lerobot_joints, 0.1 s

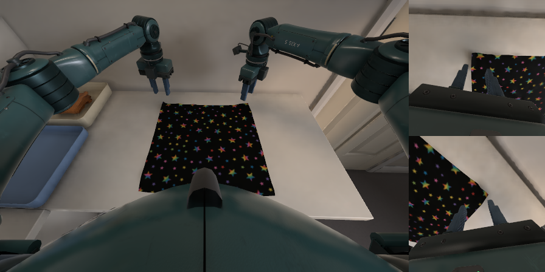R joints 92 20 -98 54 -84 86 -18, 607 -166 883, 0 0 -100, 79 -61 0, 49. L joints 85 17 -81 47 82 -92 16, 623 169 883, 0 0 -100, -23 -97 0, 39. Torso joints 327. Base. Head 0 52. Camera 105 0 1249, 62 0 -78, 0 -100 0
{"right_j1.pos": 92.3, "right_j2.pos": 20.1, "right_j3.pos": -97.8, "right_j4.pos": 54.4, "right_j5.pos": -84.2, "right_j6.pos": 85.6, "right_j7.pos": -18.2, "right_grip.pos": 44, "left_j1.pos": 85.3, "left_j2.pos": 16.8, "left_j3.pos": -80.9, "left_j4.pos": 46.8, "left_j5.pos": 81.5, "left_j6.pos": -92.2, "left_j7.pos": 16.3, "left_grip.pos": 36, "t1.pos": 327.3, "forward.pos": 0.0, "left.pos": 0.0, "turn_left.pos": 0.0, "pan.pos": 0.0, "tilt.pos": 51.5}

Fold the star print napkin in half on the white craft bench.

{"right_j1.pos": 91.4, "right_j2.pos": 19.0, "right_j3.pos": -97.9, "right_j4.pos": 50.9, "right_j5.pos": -84.3, "right_j6.pos": 85.1, "right_j7.pos": -18.5, "right_grip.pos": 31, "left_j1.pos": 85.3, "left_j2.pos": 15.5, "left_j3.pos": -80.9, "left_j4.pos": 43.6, "left_j5.pos": 81.3, "left_j6.pos": -91.8, "left_j7.pos": 7.4, "left_grip.pos": 31, "t1.pos": 327.3, "forward.pos": -0.1, "left.pos": 0.0, "turn_left.pos": 0.0, "pan.pos": 0.2, "tilt.pos": 51.4}
